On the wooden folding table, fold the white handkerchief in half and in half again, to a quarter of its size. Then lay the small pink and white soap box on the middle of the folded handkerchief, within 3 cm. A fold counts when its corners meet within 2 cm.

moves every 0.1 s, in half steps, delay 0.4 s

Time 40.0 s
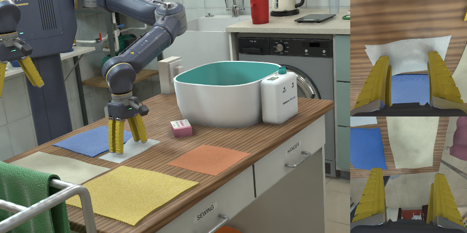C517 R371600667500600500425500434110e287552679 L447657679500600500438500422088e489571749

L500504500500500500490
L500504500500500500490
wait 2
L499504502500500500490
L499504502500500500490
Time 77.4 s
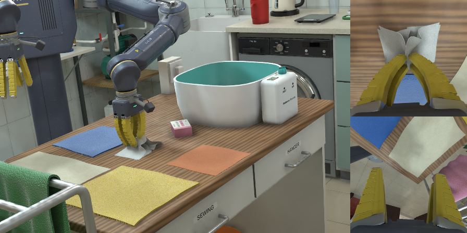C517 R372600667500600500491500400110e288561680 L450655681500600500442500418001e492569752

L500448500
L500450500
L500458500
L500476500
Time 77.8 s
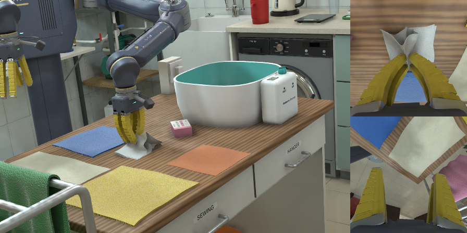C517 R372600667500600500491500400110e288561680 L450650682500600500442500418001e493565752

L500492500500500500500
L500500500
hold
hold
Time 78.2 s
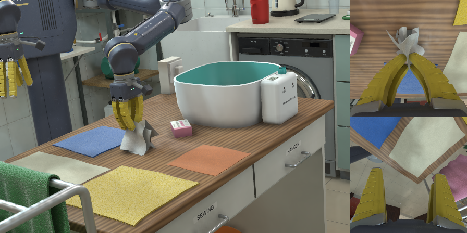C517 R372600667500600500491500400110e288561680 L450640682500600500442500418001e495559752

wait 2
L524496511511510489500
L550492521520522480500
L564488524527530474500
L567488525528532472500
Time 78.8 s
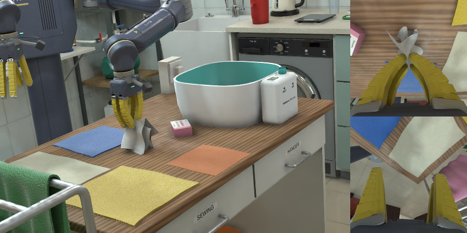C517 R372600667500600500491500400110e288561680 L450639681500600500442500418001e495559752

L562488523528532472500
L551492519528528472500
L524500505526518471500
L497510490522508470500
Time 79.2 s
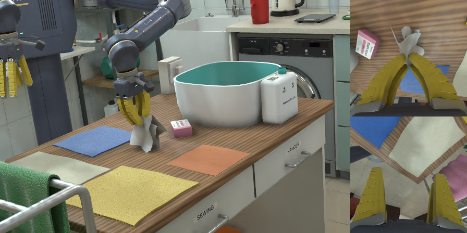C517 R372600667500600500491500400110e288561680 L460638686515598513431520430001e492555749

L472518477518504475500
L457528471511502483500
L451534467506500489500
L449538466
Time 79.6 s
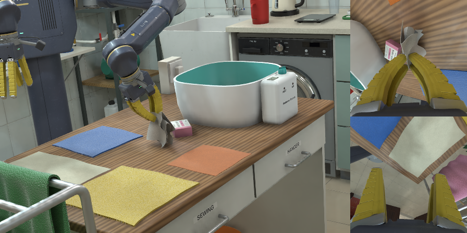C517 R372600667500600500491500400110e288561680 L468637688537589527427546449001e483552741

L451536467
L454532468
L455530471
L455528471
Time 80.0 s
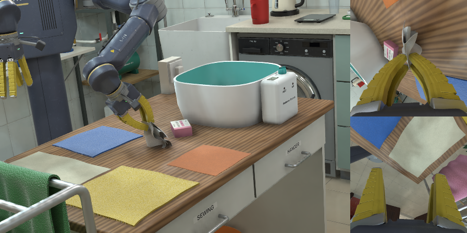C517 R372600667500600500491500400110e289561680 L460643682547582534433558453001e466559731

L459526472
L464524476
L478514485
hold
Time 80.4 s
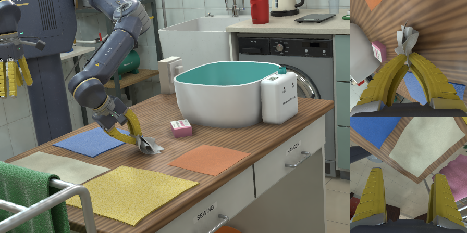C517 R372600667500600500491500400110e288561680 L450650675547582534433558453001e453566726

R500500500
L500502500
L500502500499500502530
hold
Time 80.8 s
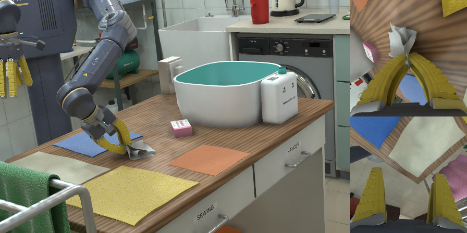C517 R371600667500600500491500400110e288561680 L444654671547582534433558453001e445570724

hold
hold
hold
hold
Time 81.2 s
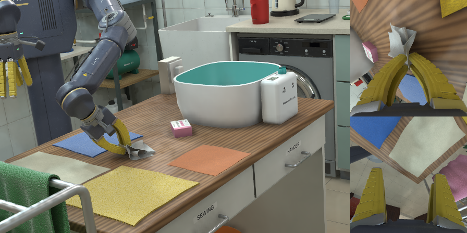C517 R371600667500600500491500400110e288561680 L444654671547582533433557453001e445570724

hold
hold
L497500497
L485494488497500503500
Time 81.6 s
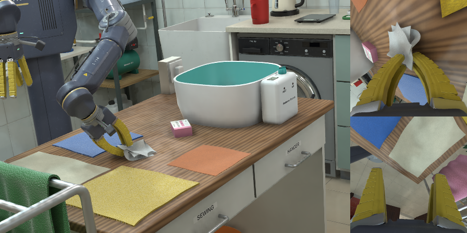C517 R371600667500600500491500400110e288561680 L444654671547582533433557453027e446570724

L473486481493500508506
L473470481490500515500
L483460487486500520516
L500452489482500525500
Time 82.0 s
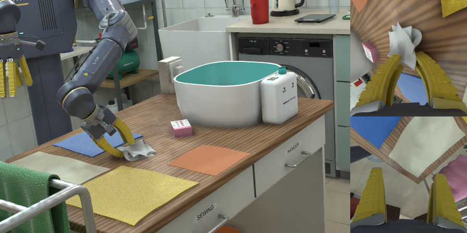C517 R371600667500600500491500400110e288561680 L443654671546582533433557453031e445569724

L512452492481500527531
L529456490481500529500
L545464489481500529526
L554466486481500529500
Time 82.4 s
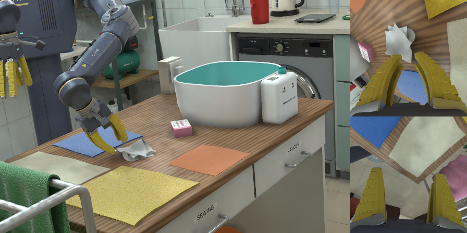C517 R372600667500600500491500400110e288561680 L439647667536590525427544448033e454562726

L556470487483500528516
L551472489485500524500
L542478490486500520500
L524486494491500512500
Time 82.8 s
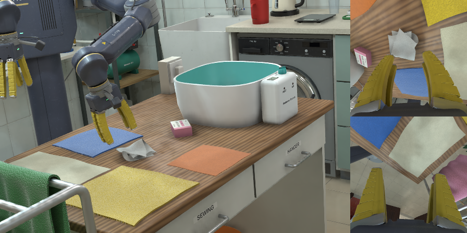C517 R371600667500600500491500400110e288561680 L446638665517598511420521444077e473558735

hold
hold
L500502500500500500500
hold
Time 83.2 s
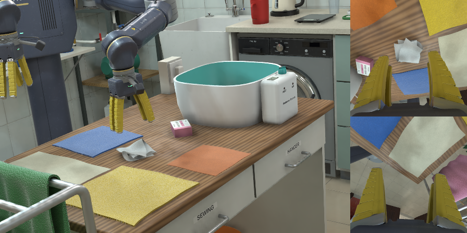C517 R371600667500600500491500400110e288561680 L456633663501600500418501443088e484559743

L500504500499500502483
L505522498494500504500
L513544494488500508466
L515556493485500511500
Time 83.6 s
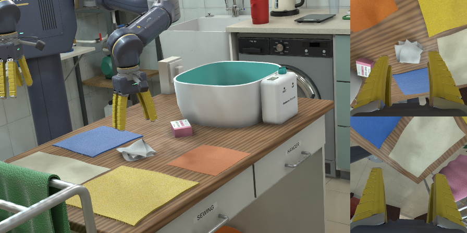C517 R372600667500600500491500400110e288561680 L456633663500600500418500443088e484559743

L515556493485500511460
L511550493488500508500
L508542496492500504500
L503534499495500502500
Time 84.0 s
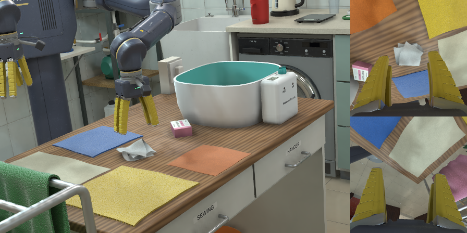C517 R371600667500600500491500400110e288561680 L458639662496600495418493443086e487565746

L500532500
L501532498
L500530500
L500518500
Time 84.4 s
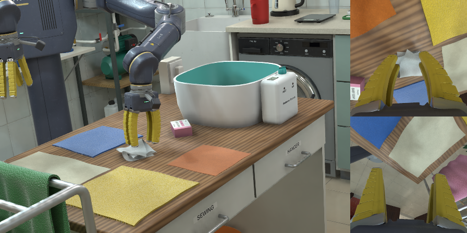C517 R371600667500600500491500400110e288561680 L459649661491599488418485444049e488573749

L500506500
hold
hold
hold
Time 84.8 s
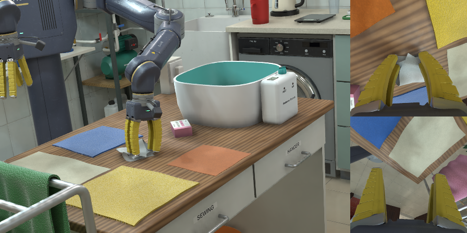C517 R371600667500600500491500400110e288561680 L460655661490599487419484444049e487576749

L504502501500500500492
L506502502500500500490
L505502504499500502500
L503502503
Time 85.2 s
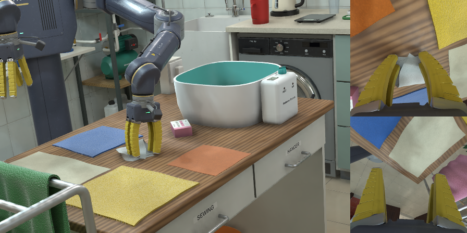C517 R371600667500600500491500400110e288561680 L460655661490599487419485444049e487576749

L505502504497500503490
L504500501497500503490
L503500503497500503500
L501500503499500504500
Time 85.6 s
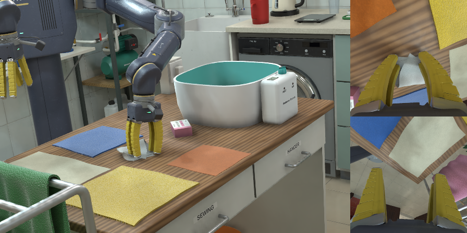C517 R371600667500600500491500400110e288561680 L460656661490599487419484444042e487576750

L504500501
L503500499499500502500
L500500500
hold
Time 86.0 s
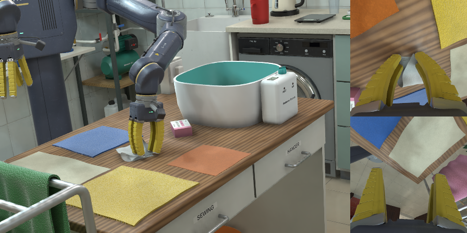C517 R371600667500600500491500400110e288561680 L461656662488598485419481444032e489577752

hold
hold
L501484498
L498468495501502498492
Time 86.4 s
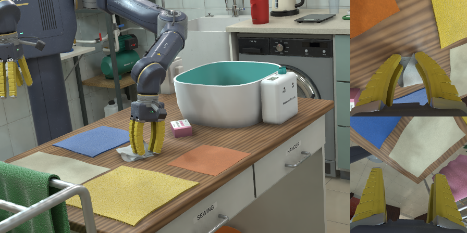C517 R371600667500600500491500400110e288561680 L461656662486598485419480445032e490577752

L494468487503510493494
L490480481506518489489
L486488474509522486500
L485492471510524485488
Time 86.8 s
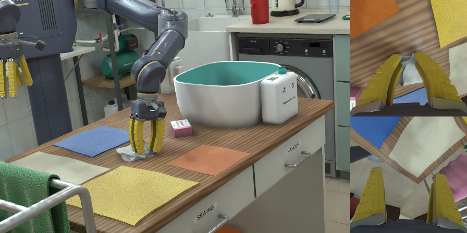C517 R371600667500600500491500400110e288561680 L462652661487598485419481445032e490575752

L484492468511526483500
L487494472510524485500
L491498484506514489500
L498500495
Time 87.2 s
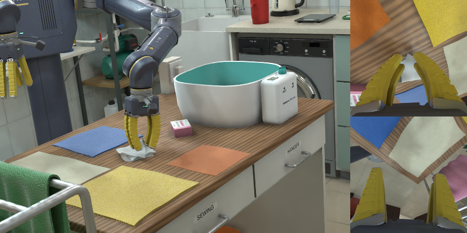C517 R371600667500600500491500400110e288561680 L459649656494600492410491457017e481572743

hold
hold
L494516498496500499496
L490532498494500500500
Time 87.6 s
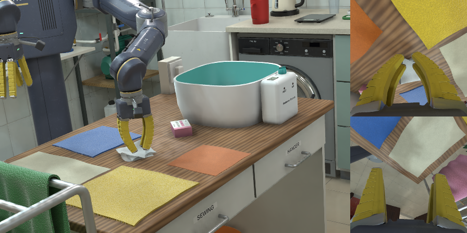C517 R372600667500600500491500400110e288561680 L457649653501600497405500468017e473571737

L487536500494500500500
L494528498
L498524499
L500522500
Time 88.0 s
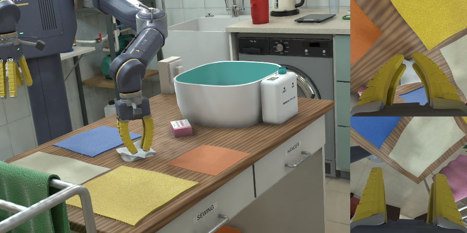C517 R371600667500600500491500400110e288561680 L456652652502600495405500467014e473573737

L500514500
L500504500
hold
hold
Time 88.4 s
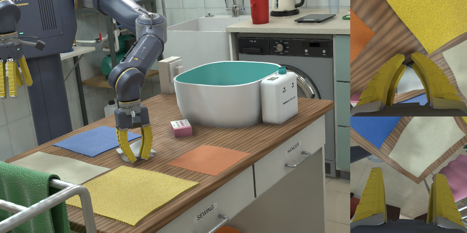C517 R371600667500600500491500400110e288561680 L455657652502600494405500467014e471577738

hold
L502502501500500500503
L504502501500500500508
L506500502
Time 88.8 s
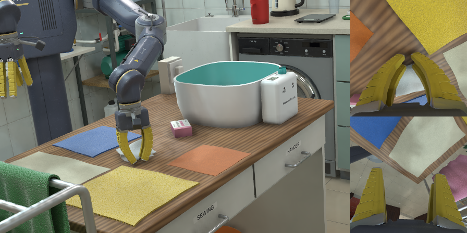C517 R371600667500600500491500400110e288561680 L455657652502600494405500467014e471577738

L506500502501500498511
L506502502
L506502502500500500503
L507500503
hold
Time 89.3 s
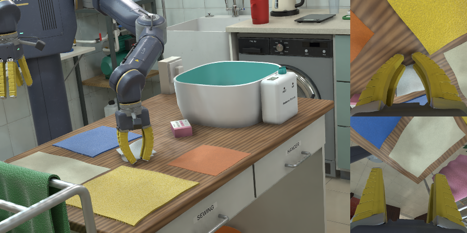C517 R371600667500600500491500400110e288561680 L456657653502600494405500467026e472576738

hold
L502502501
hold
hold
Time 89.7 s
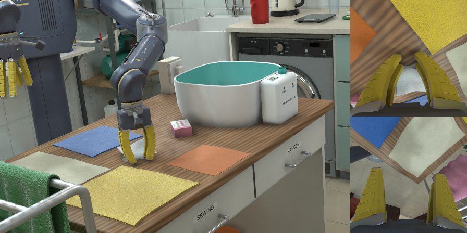C517 R371600667500600500491500400110e288561680 L457657653502600494405500467030e472576738

hold
hold
L504502501500498500503
L506502502500496500507
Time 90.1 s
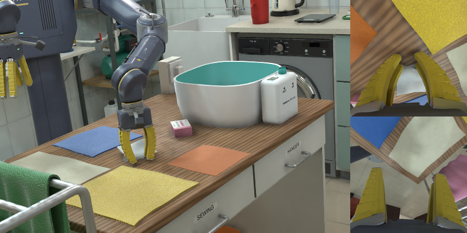C517 R371600667500600500491500400110e288561680 L457657653502600494405500467030e472576739

L505500504500496500500
L505500504498496499510
L503502503498496499500
L503502503500496500500
L504502501500494500500
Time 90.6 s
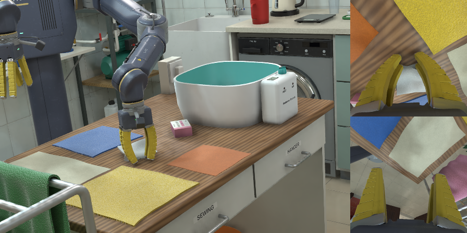C517 R371600667500600500491500400110e288561680 L458657653502600494406500466034e473576739

L506502502
L504502501500498500500
L502502501500498500503
hold
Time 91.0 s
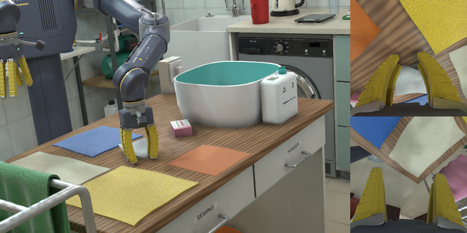C517 R371600667500600500491500400110e288561680 L459657654502600493407500463041e474576740

hold
hold
L498502499500500500497
hold
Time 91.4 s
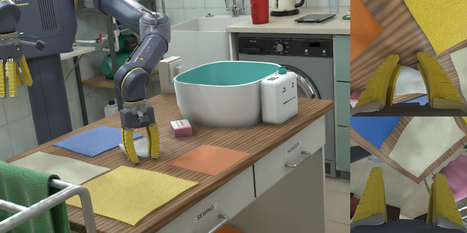C517 R371600667500600500491500400110e288561680 L459657654502600493408499461041e475576740

hold
L499502502500496500500
L501502503500494500505
L503502503500492500500
